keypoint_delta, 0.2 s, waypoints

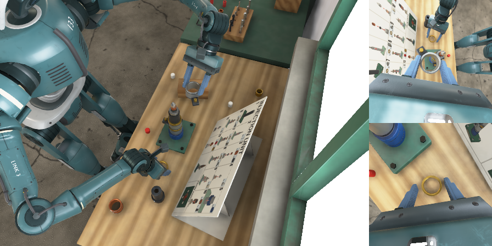R -112 1015 420, 30 91 30, 70 0 -71, 66. L 12 745 577, -32 82 -47, -83 0 56, 48. Base. Camera 1032, -2 86 51, 100 2 0

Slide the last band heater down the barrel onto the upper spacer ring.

R499500500502499500502498500 L470508471490500537450500521 B499500500
